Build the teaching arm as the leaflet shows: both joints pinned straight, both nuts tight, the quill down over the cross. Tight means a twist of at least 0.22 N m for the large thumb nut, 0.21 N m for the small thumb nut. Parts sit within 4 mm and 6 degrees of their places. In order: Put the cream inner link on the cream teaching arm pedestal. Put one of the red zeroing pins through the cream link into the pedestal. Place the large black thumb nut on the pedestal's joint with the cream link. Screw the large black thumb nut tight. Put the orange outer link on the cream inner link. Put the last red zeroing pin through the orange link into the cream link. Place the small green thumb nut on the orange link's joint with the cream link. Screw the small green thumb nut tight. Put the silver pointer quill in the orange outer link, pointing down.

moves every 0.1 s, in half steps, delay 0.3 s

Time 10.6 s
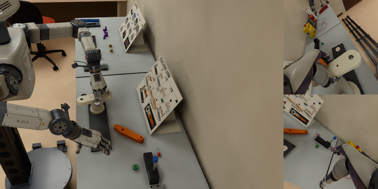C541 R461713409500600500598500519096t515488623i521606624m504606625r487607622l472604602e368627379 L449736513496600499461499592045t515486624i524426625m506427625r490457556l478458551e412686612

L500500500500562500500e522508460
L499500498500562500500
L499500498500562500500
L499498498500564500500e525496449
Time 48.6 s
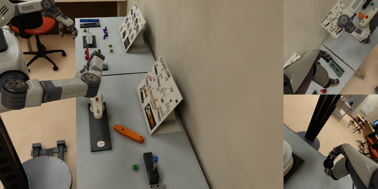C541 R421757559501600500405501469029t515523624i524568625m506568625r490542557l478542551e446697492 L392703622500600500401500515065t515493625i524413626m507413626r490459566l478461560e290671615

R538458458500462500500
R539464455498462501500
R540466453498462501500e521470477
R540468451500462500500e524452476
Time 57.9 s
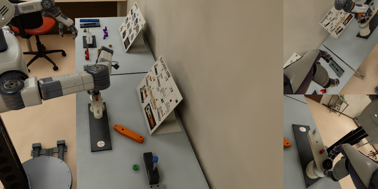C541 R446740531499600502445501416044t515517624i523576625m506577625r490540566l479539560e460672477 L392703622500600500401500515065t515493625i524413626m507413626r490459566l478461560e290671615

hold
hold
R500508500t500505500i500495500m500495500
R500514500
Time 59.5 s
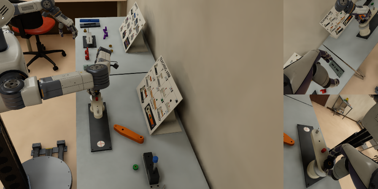C541 R446742531501600501444502417029t514523624i524568625m506567625r490540565l479539558e461673476 L392703622500600500401500515065t515493625i524413626m507413626r490459566l478461560e290671615

R502500499502612499500t504518496r500500497l500500498
R501500498502612499500r500501497l500500498e514486396
R501500498502612499500l500500498e508470404 Le499504498
R501500498502610499500
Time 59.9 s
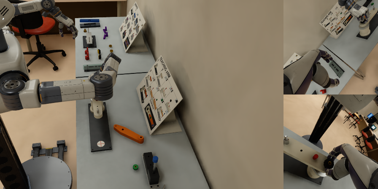C541 R446742532502600499401502486029t514524624i524568625m506567625r490540561l479540555e466675459 L392703622500600500401500515065t515493625i524413626m507413626r490459566l478461560e290671615

R499500498502590501500t504517496m499492497r499501498l500501499e496442451
R499500498502572499500
R499502498501562498500e487412506
R499500498501556498500i498490497r500502499l500501499
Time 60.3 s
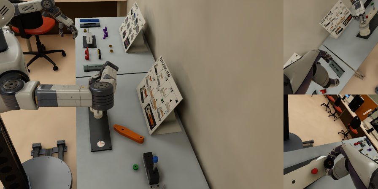C541 R446742532501600498430502571028t514524624i524568626m506567625r490541558l479540552e468669440 L392703622500600500401500515065t515493625i524413626m507413626r490459566l478461560e289671615

R499500498500546500500
R499500498500536500500e478428538
R499500496500532500500t504515496i499491498m500494498
R498500499499532502500t504516496i499490498m500493498
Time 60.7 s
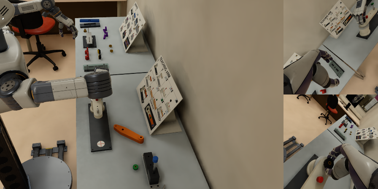C541 R446742532501600499467501594028t515524624i524568626m506567625r490542556l478541552e465651441 L392703622500600500401500515065t515493625i524413626m507413626r490459566l478461560e290671615

R499500498500534500500t504517496e520558461
R499500498500536500500e523576456
R499502498500552500500
R498502499498576501500
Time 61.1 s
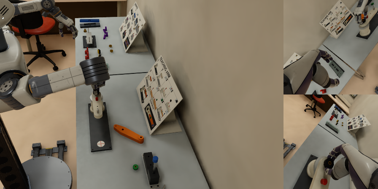C541 R446742532500600499494501600028t515524624i523568625m505567625r490543556l478542551e463643444 L392703622500600500401500515065t515493625i524413626m507413626r490459566l478461560e290671615

R498502499500596500500e510556528
R499502498500606500500
R499502498500612500500e498534588
R500502500498614499500
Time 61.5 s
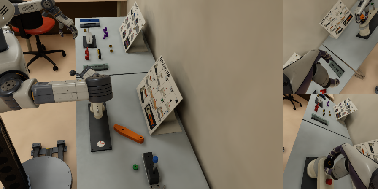C541 R446742532499600499528501596028t515525624i524569626m506567625r490543556l478542551e467659439 L393703622500600500401500515065t515493625i524413626m507413626r490459566l478461560e290671615

R498502501496612499500e485520606
R498502501498612501500e479516600
R498502501498596501500
R498500501496554499500
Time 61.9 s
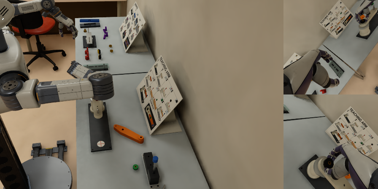C541 R447742532499600501592501539028t516524624i524568626m506566625r490543556l478542551e467667455 L392703622500600500401500515065t515493625i524413626m507413626r490459566l478461560e290671615

hold
R500502500
hold
R500500500t502510498i499494499m500496499
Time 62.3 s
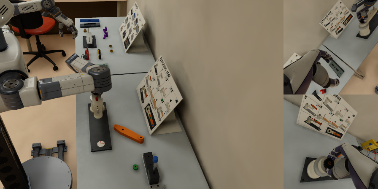C541 R447742532499600501597501476028t515524624i524568626m505566625r490543556l478542551e463670470 L392703622500600500401500515065t515493625i524413626m507413626r490459566l478461560e289670615

Rt500502500i500499500m500499500
R500496500t500498500i500502500m500502500
R500492500t500496500i500504500m500504500
R500490500500484500500t500493500i500508500m500509500r500499501l500499501
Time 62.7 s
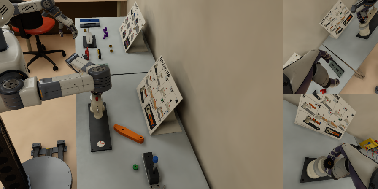C541 R447742532499600500597501475029t515524624i524568626m505567626r490543556l478542551e463671470 L392703622500600500401500515065t515493625i524413626m507413626r490459566l478461560e289670615

R502494499500440500500r500499502
R501498498501404502500t500497500i500503500m501505500r500498506l501498505e518462426
R501500498501390502500r500499504l501499504
R499500498500388500500t500501500r500499507l501498504e513470402
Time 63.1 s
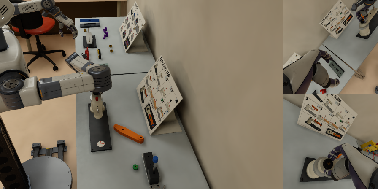C541 R447740532499600500599501486041t515518625i524575626m505574626r490542556l478541551e463670469 L392703622500600500401500515065t515493625i524413626m507413626r490459566l478461560e289670615

R500500500502388499500l501499503
R498498501502390501500r500499503e499474411
R500500500501396502500r500500502
R501498502501406502500r500500501l500500501e490452465
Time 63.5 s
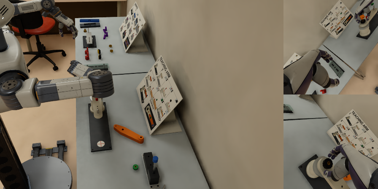C541 R447740532499600499585501553045t515517625i524576626m506577626r490541562l479539556e467663452 L392703622500600500401500515065t515493625i524413626m507413626r490459566l478461560e289670615

R501498502502426501500
R501498504502450501500e486438517
R501498502502460501500l500501501
R502498501502464499500e485454527
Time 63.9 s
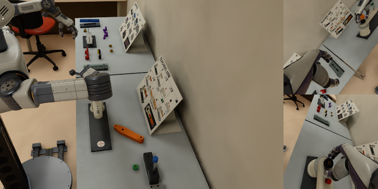C541 R446740532500600497524503597044t515517625i524576626m506577626r490540566l479538558e466655438 L392703622500600500401500515065t515493625i524413626m507413626r490459566l478461560e290671615

R502500501500466500500e499500504
R502500501500462500500
R502500499500452500500
R501502498500444500500
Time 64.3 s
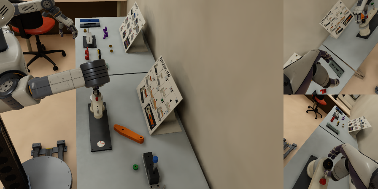C541 R446740532500600499487501599044t515517625i524576626m506577626r490540566l479539559e463643443 L392703622500600500401500515065t515493625i524413626m507413626r490459566l478461560e290671615

R499502498500438500500e513578494
R498500501500430500500
R496500501500410500500e505556540
R498502501500394500500
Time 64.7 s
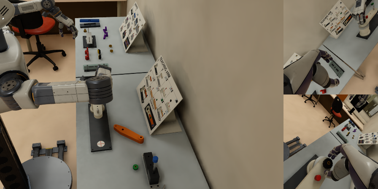C541 R446740532501600499458501591044t515517625i524576626m506577626r490540566l479539560e467658437 L393703622500600500401500515065t515493625i524413626m507413626r490459566l478461560e290671615

R499500502500388500500e496532593
R499500502500388500500
R498500501500386500500e483510605
R499502498498386499500
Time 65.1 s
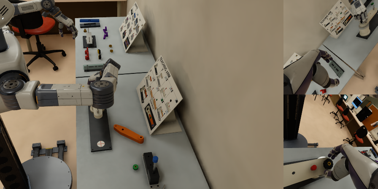C541 R446740531501600500412501547044t515517625i524576626m506577626r490540566l479539560e468671445 L392703622500600500401500515065t515493625i524413626m507413626r490459566l478461560e290671615

R502500499499388496500e473488593
R500500500499388496500
R502500499499388496500e473482566
R502500499499406496500
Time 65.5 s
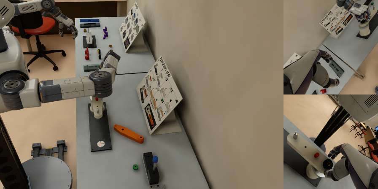C541 R446740531500600501410500456044t515517625i524576626m506577626r490540566l479539560e464674466 L392703622500600500401500515065t515493625i524413626m507413626r490459566l478461560e290671615

R502500499499448496500
hold
R502500499499498498500
hold
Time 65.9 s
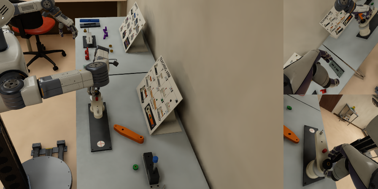C541 R446740531500600501462501408044t515517625i524576626m506577626r490540566l479539560e459671479 L392703622500600500401500515065t515493625i524413626m507413626r490459566l478461560e290670615

R501502502t500506500i500493500m500494500
R501510502
R501512502t500505500i500492500m500494500
R500508500t500505499i500492499m500494499
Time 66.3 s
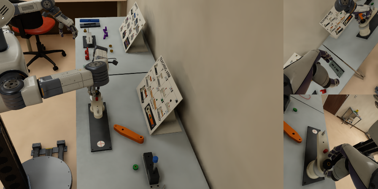C541 R446740531500600501464501407044t515518625i524576626m506576626r490540566l479539560e459671480 L392703622500600500401500515065t515493625i524413626m507413626r490459566l478461560e289670615

Rt500500499i500497499m500494499
Rt500499500m500497500
Rt501507499i499495499m500498499r500500499
Rt502515497i499492498m500496498r500500497l500500497
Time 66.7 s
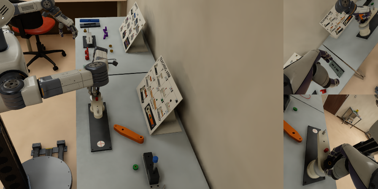C541 R446742531501600501464501407031t515522625i524568626m506568625r490540566l479539560e459672480 L392703622500600500401500515065t515493625i524413626m507413626r490459566l478461560e289670615

R501500502500516500500t502520495i499489497m499493497l501500497
R501500502500560500500r500500497e511506480
R500502500500596500500r500500497l501501498
R500500500500610500500t503517496l501500498e526514438
R500500500501612502500m500493498r500500497l500500498
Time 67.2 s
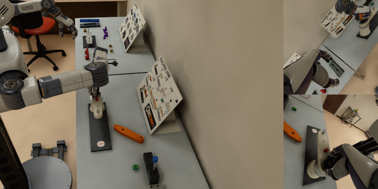C541 R446742531501600501460501408029t514524624i524567626m506567625r490540564l479539557e459672480 L392703622500600500401500515065t515493625i524413626m507413626r490459566l478461560e289670615

R500502500502612501500l500500498e527502413
R502500499502612499500r500501497l500500498
R502500499502612499500e518490397
R502500499502612499500r500501498l500501498
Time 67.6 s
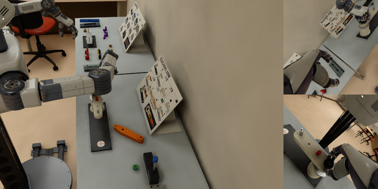C541 R446742531501600500408501462028t514524624i525567625m506567625r490540561l479540555e464675468 L392703622500600500401500515065t515493625i524413626m507413626r490459566l478461560e290671615

R501500498502612499500e505470409
R501500498502602501500e499448432
R499500498502584501500r499501499l500501499e495432460
R499502498502568499500
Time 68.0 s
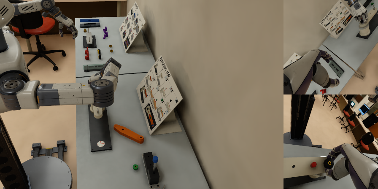C541 R446742532502600499410502544028t514524624i525567625m506567625r490541558l479540552e468673447 L392703622500600500401500515065t515493625i524413626m507413626r490459566l478461560e289671615

R500502500499562498500e484406517
R500502500500550500500
R500502500500536500500t504516497i497490498m500494498r500501499
R499500498500528500500t504512498i498492499m500496499e471420552
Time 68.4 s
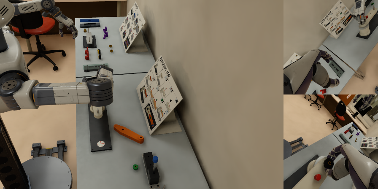C541 R446742532500600499455501589028t514524624i525567625m506567625r490542556l478541551e467660438 L392703622500600500401500515065t515493625i524413626m507413626r490459566l478461560e290671615

R499502496500526500500t504515497i498491498e478444538
R498502499498526501500t504516496i498490497m500494498e496490507
R498502499498526501500t504518495i498488496m500493497
R499502498500528500500i498489497
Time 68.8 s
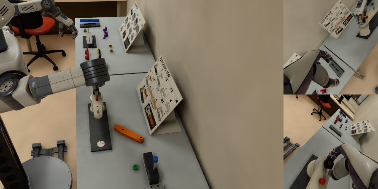C541 R446742532500600499484501599029t514523624i524567626m506567625r490543556l478542551e462641446 L392703622500600500401500515065t515493625i524413626m507413626r490459566l478461560e290671615

R499502498500528500500
R499502498500532500500t504517496
R498502499498558501500
R498502501500586500500e515564508
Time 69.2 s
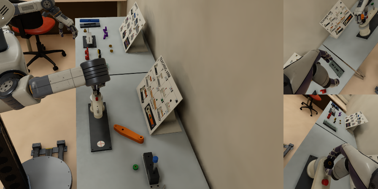C541 R446742532500600499503501600028t514524624i524567626m506567625r490543556l478542551e464645444 L393703622500600500401500515065t515493625i524413626m507413626r490459566l478461560e290671615

R499502498500604500500
R498502499500610500500e502538579
R498502501500614500500
R498500501498616499500e490532601
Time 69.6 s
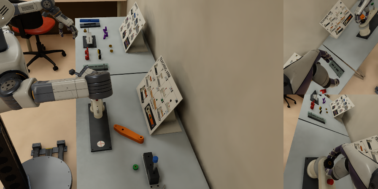C541 R446742532499600499535502594028t514524624i524568626m506567625r490543556l478542551e467657441 L392703622500600500401500515065t515493625i524413626m507413626r490459566l478461560e290671615

R498500501498616501500e481530601
R498502501498610501500e478524590
R498502501498574499500 Le500504500
R498500501496532499500
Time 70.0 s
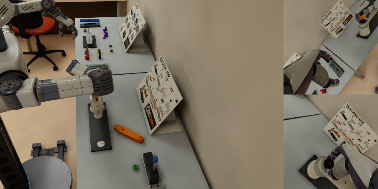C541 R447742532499600501596501529028t514524624i523567626m506567625r490543556l478542551e466664459 L392703622500600500401500515065t515493625i524413626m507413626r490459566l478461560e290670615

hold
R500502500499502502500
Rt504515496i499490497m500494498
R498500501t502506499i500496499m500498499
